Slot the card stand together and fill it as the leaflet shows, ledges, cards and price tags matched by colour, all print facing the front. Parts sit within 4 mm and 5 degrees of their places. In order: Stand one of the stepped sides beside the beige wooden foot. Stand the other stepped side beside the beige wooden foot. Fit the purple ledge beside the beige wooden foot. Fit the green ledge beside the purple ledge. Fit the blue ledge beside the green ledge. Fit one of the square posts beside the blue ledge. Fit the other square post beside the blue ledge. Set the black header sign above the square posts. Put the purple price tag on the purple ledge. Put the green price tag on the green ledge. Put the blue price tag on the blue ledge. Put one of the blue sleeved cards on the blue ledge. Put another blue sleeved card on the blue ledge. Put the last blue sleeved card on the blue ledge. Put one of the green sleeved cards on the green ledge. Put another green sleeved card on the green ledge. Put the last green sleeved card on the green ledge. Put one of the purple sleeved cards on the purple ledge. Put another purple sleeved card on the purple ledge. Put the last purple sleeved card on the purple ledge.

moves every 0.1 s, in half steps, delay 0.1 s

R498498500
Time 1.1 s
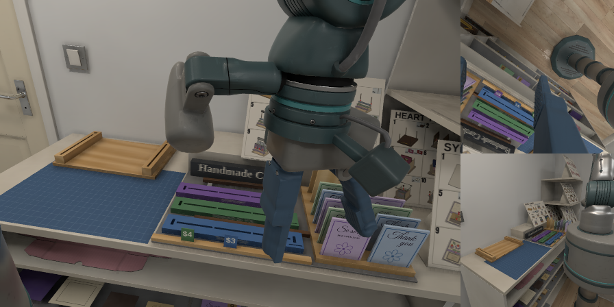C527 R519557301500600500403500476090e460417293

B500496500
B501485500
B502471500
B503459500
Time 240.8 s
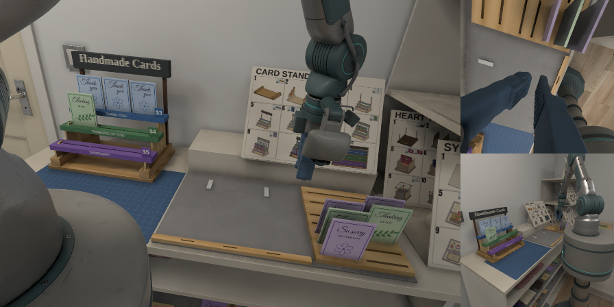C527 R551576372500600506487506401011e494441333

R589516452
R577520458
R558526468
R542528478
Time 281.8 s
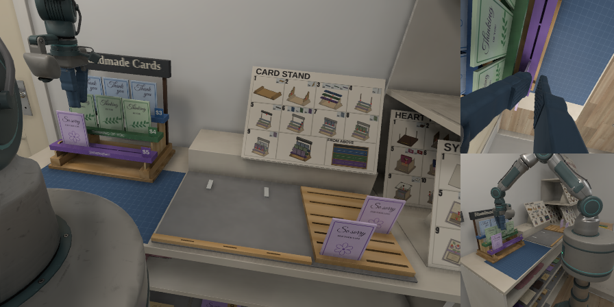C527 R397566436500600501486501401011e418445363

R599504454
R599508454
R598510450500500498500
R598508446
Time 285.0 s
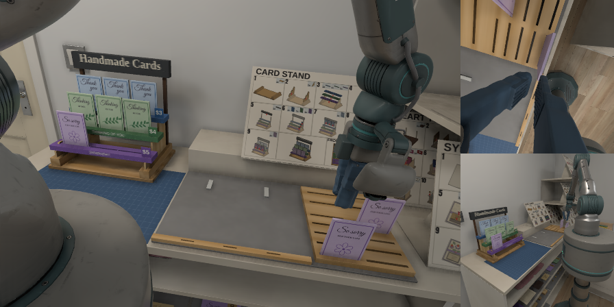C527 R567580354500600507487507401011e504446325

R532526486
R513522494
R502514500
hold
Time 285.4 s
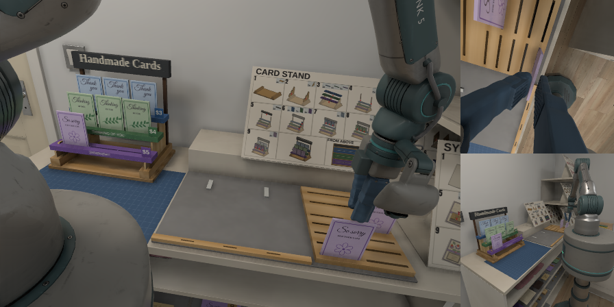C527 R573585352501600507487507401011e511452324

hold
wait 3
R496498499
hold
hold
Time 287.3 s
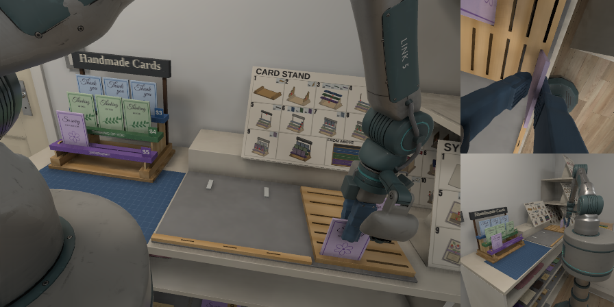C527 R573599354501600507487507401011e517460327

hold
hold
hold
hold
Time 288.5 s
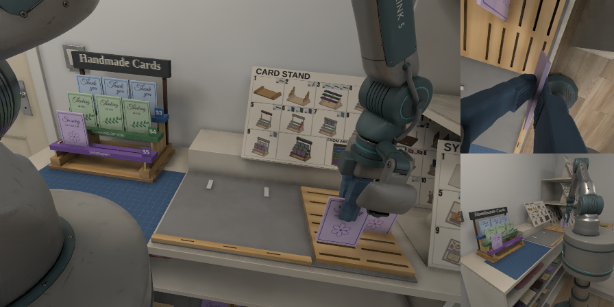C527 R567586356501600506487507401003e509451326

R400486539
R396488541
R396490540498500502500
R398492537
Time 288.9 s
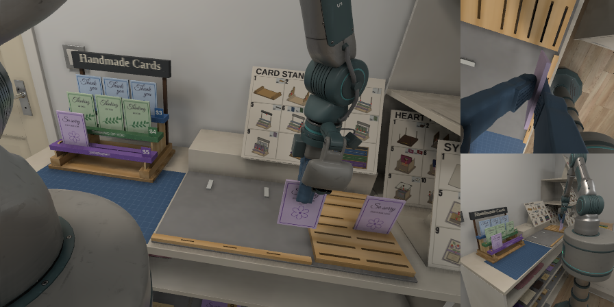C527 R545584365502600506487506401003e498443331

R398492539
R396490540
R396488540500500502500
R397486542
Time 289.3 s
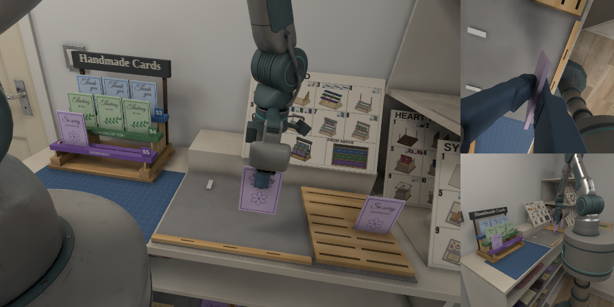C527 R523582374501600505487505401003e486438336

R397488544498500502500
R399490545
R401492547
R401490547500500502500
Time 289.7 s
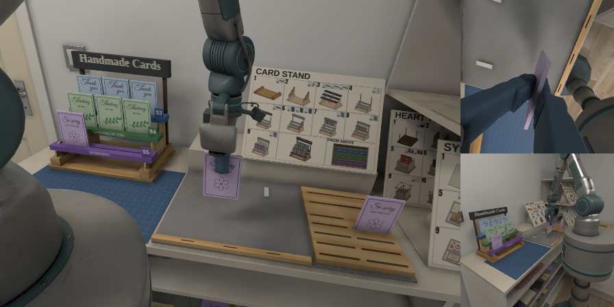C527 R501580384501600503487504401003e473434341

R402488549
R402488551500500502500
R402488551
R402490553
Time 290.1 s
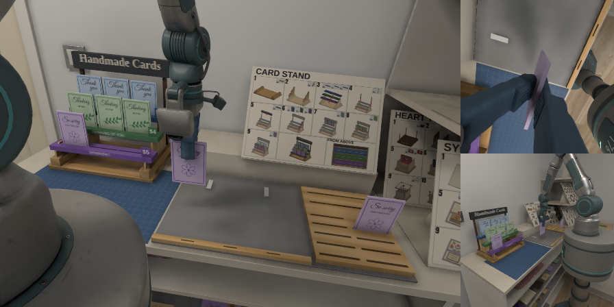C527 R479578395502600503487503401003e461433346

R402490553498500502500
R402490555
R405490557
R407488557
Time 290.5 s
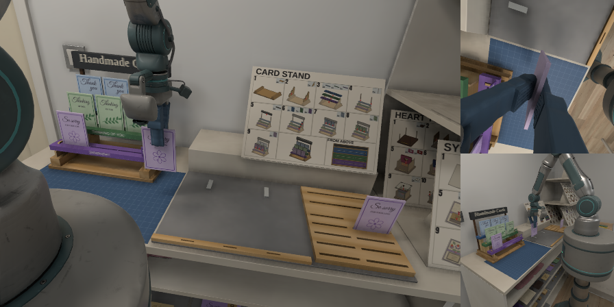C527 R458577407502600501487501401003e450434351

R409488557
R409490561500500502500
R409492561
R409492561498500502500
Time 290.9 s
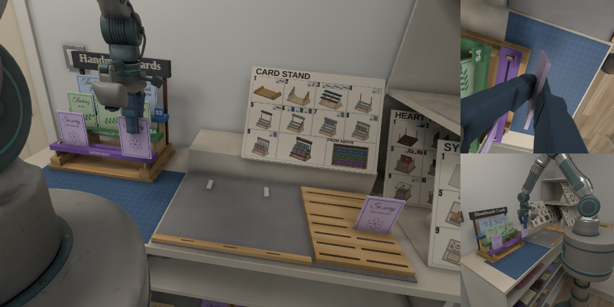C527 R439575420501600501487501401003e440437357

R407490561
R407492559
R415498554
R424504547
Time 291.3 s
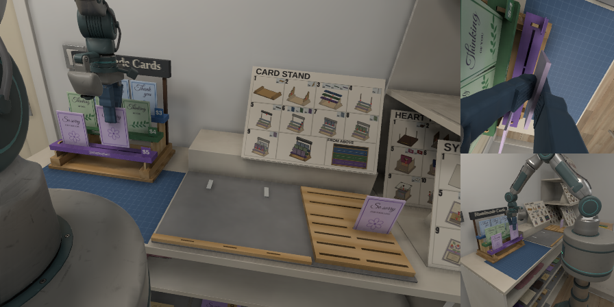C527 R419574433501600500487500401003e430443364

R442514536
R461522525
R482522513
R496516503
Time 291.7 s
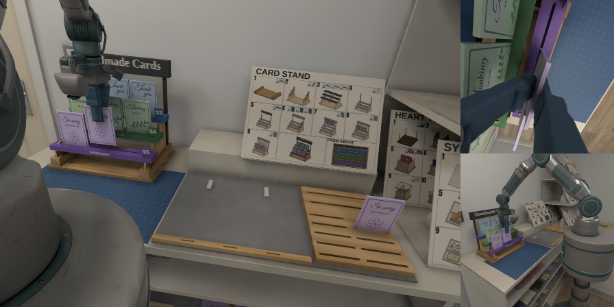C527 R407578441501600500487500401003e423450370

R502506498500500502500
hold
hold
R500498498
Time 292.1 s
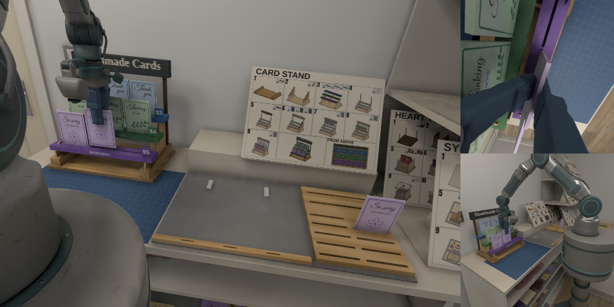C527 R407579441500600500487500401003e423451371

hold
hold
hold
R502498498
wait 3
R502498498
R502504498
R502506498
R502506498
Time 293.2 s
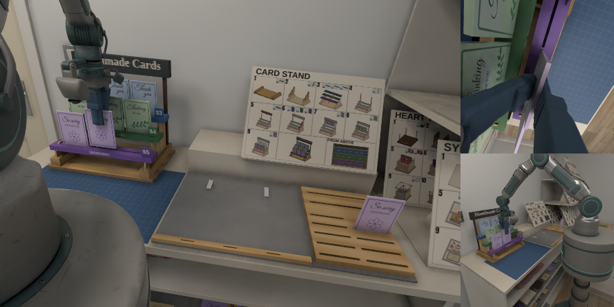C527 R407580441500600500487500401003e423452371

R502504498
R501504496
R499504496
R500504498
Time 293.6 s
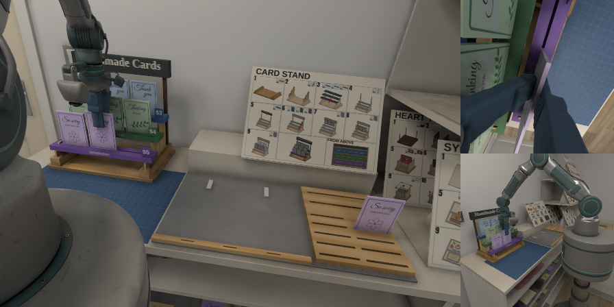C527 R408582441500600500487500401003e423453372

R500506498
R501506496
R501506496
R500504498
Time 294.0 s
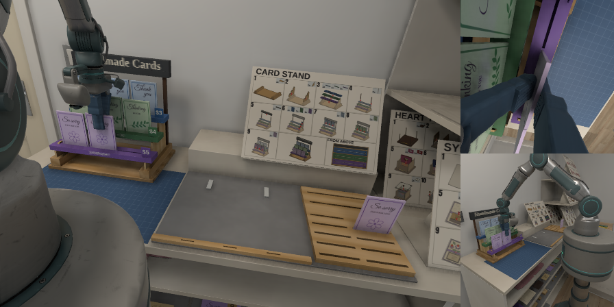C527 R408584441500600500487500401003e423453373

R500502498
hold
hold
hold
hold
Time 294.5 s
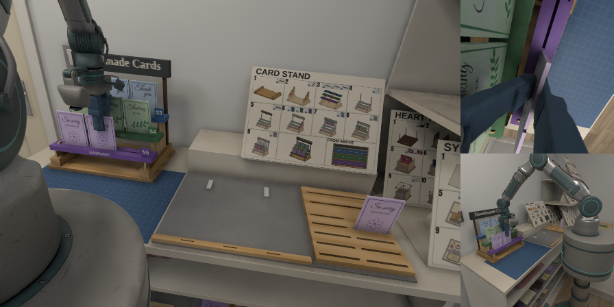C527 R407584441500600500487500401003e423454373

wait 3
R500498498500500500507
hold
R501498496500500500514
R501498496500500500507
hold
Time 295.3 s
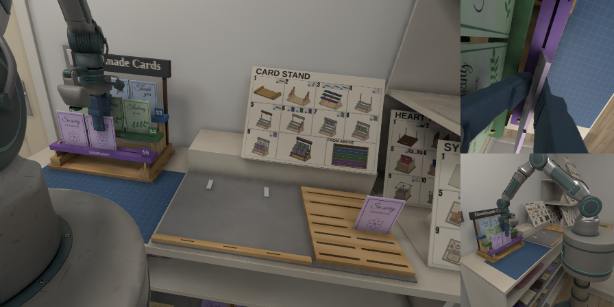C527 R408585440500600500487500401019e423454373

R499498494
R499496492
R499486494
R501474496
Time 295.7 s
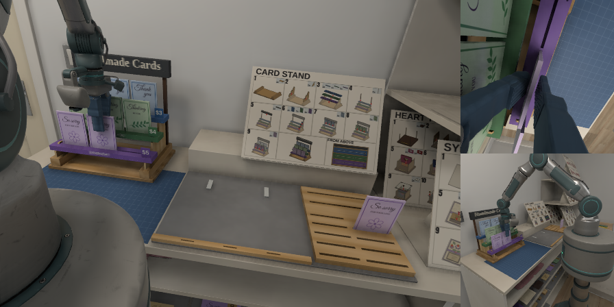C527 R407585440500600500487500401013e423454373

R501458496
R499446496
R499442496
R503444496500500500503
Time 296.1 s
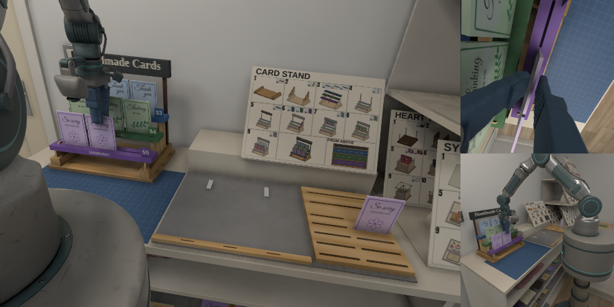C527 R407577439500600500487500401013e423449369

R521454491500500500503
R546466482500500500503
R575482474500500500495
R594494467
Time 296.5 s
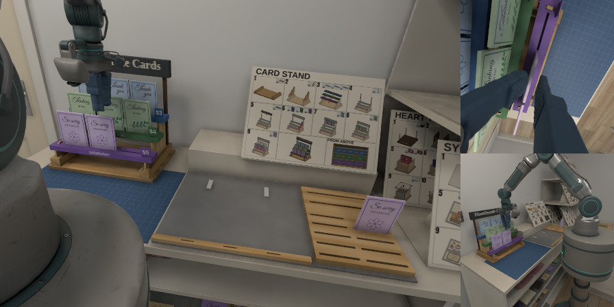C527 R412567437500600500487500401016e427443363

R604504464500500500500
R606506464
R606506464502500498500
R606502466
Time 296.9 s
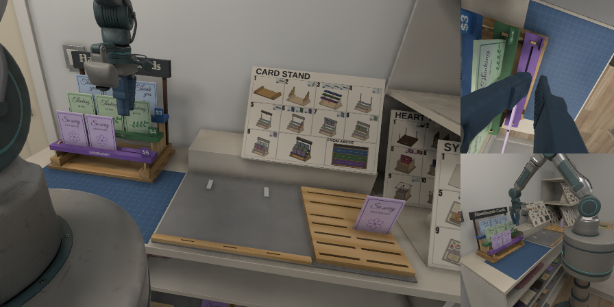C527 R434568430499600501487500401011e437439359

R604502464
R604504462
R604508460
R604508460502500498500
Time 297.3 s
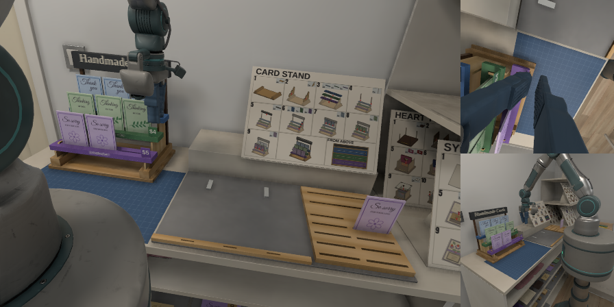C527 R457569423500600502487501401011e448436355

R602508460
R602506460
R600504464
R600502466502500498500
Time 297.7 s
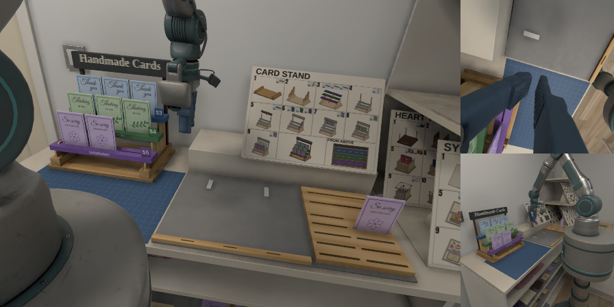C527 R480571415500600502487502401011e459436352

R602504464
R604506462
R606506462
R606506464502500498500
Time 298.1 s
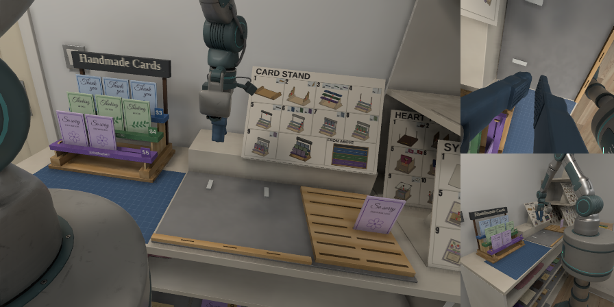C527 R503572407499600503487503401011e470438349

R604506464
R604504464
R604504464
R604506464501500496500
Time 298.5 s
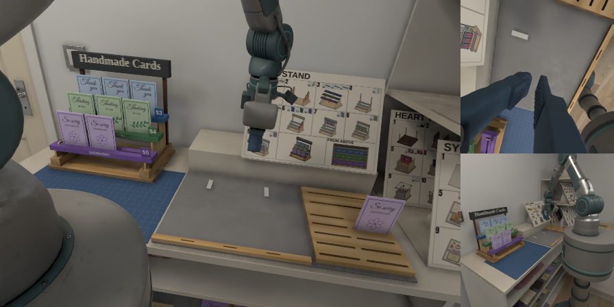C527 R526574400499600504487504401011e482441346

R604504460
R603502458502500498500
R602502459
R602502461
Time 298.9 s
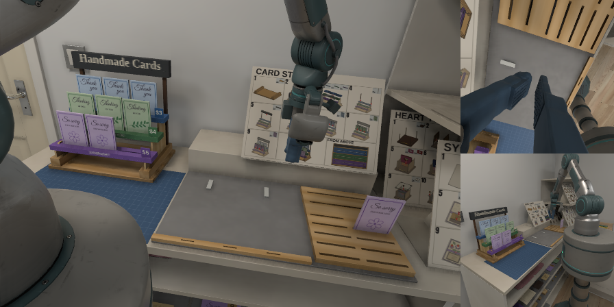C527 R546575393500600505487505401011e495447343

R600504461
R600508459502500498500
R600508461
R598510465
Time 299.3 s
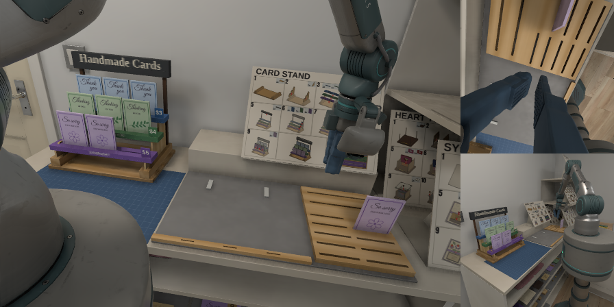C527 R572577383500600506487506401011e507455339

R593512470
R583516473
R562520480
R540524485
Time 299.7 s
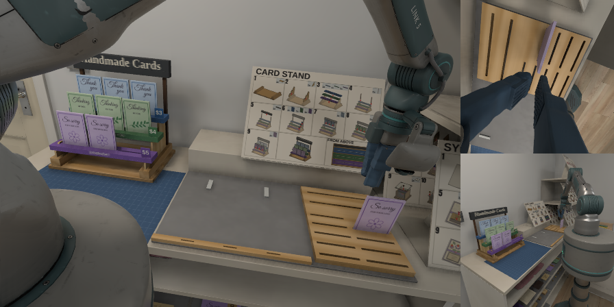C527 R592580377500600506488506401011e518467336

R517520492
R503514496502500498500
R498506498
hold
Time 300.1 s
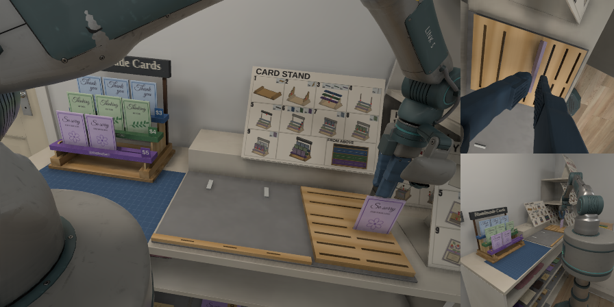C527 R598585375501600506488506401011e522473336

hold
hold
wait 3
R496496497
hold
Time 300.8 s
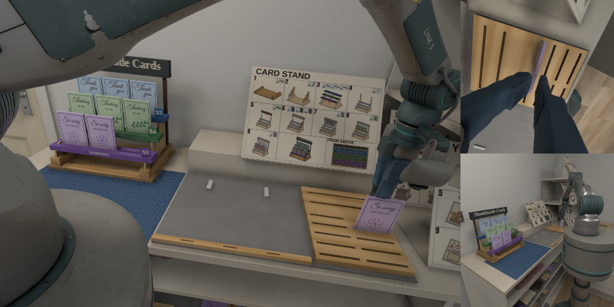C527 R598586375501600507488507401011e522473336

hold
hold
R498506498
R498518498
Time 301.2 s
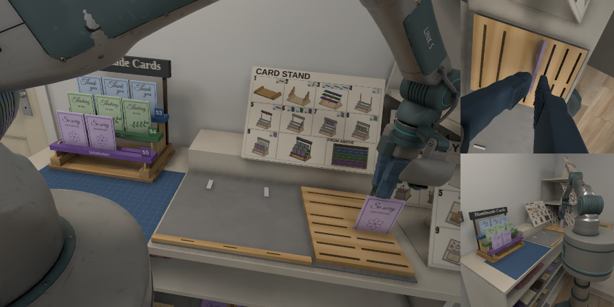C527 R598586375501600507488507401011e522473336

R500530500
R500538500
R500542500
R500536500
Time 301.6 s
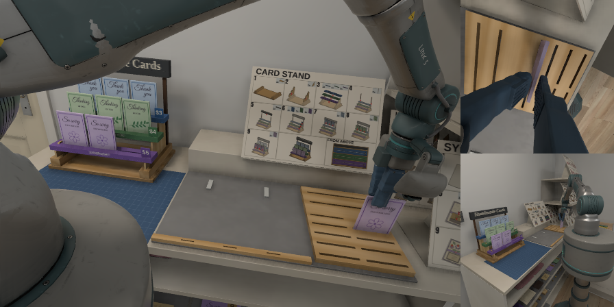C527 R598593376501600507488507401011e524477337

R498526500
R498516502
R498508500
hold
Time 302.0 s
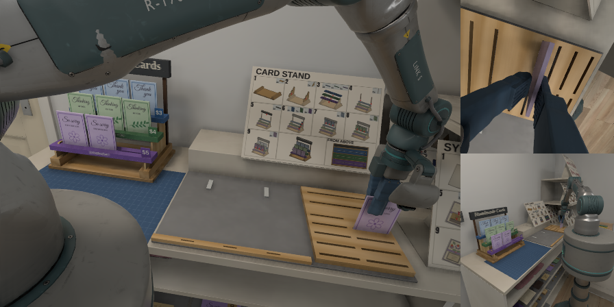C527 R598599376501600507488507401011e525482338

hold
R500496496500500500489
R498496498
hold
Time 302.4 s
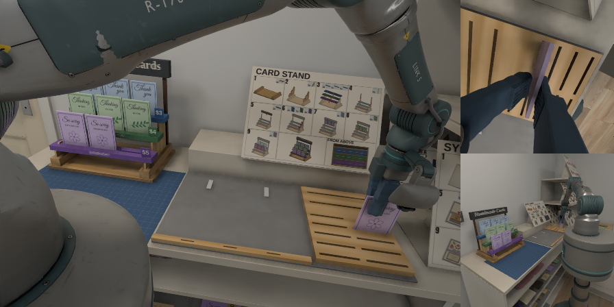C527 R598599376501600507488507401005e525482338

hold
hold
hold
R497484494
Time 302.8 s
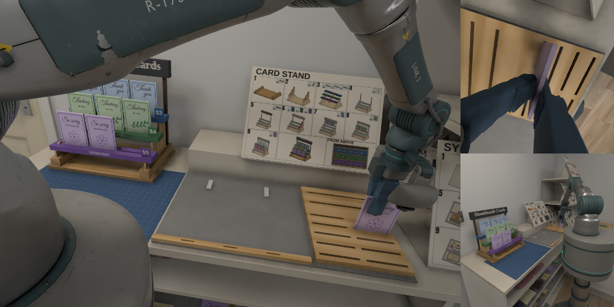C527 R598599377501600507488507401004e525482338

R497470494
R495454493
R491444495
R478444505
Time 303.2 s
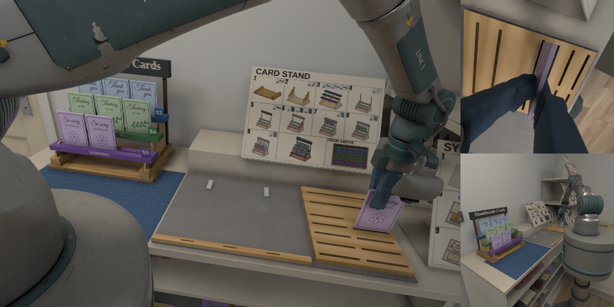C527 R598593376501600507488507401003e524478337

R457452513
R432462523
R411470530
R399478533498500500500
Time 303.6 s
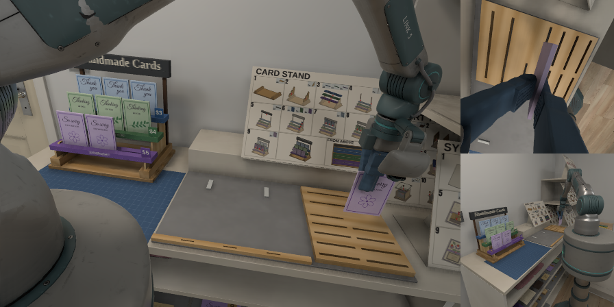C527 R587584380501600507487507401003e517467338

R397484533
R395486533
R393486534
R394486536498500502500
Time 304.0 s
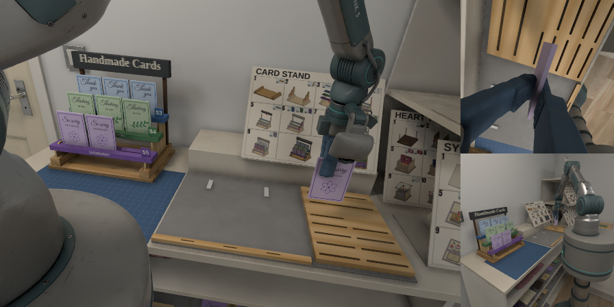C527 R564581388502600506487506401003e505455342

R396484537
R398484535
R397482531500500502500
R395482532
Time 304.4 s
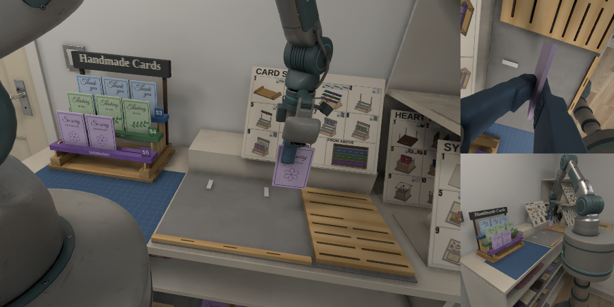C527 R542578396502600505487505401003e493447346

R394482536498500502500
R396486536
R398486535
R396486536500500502500
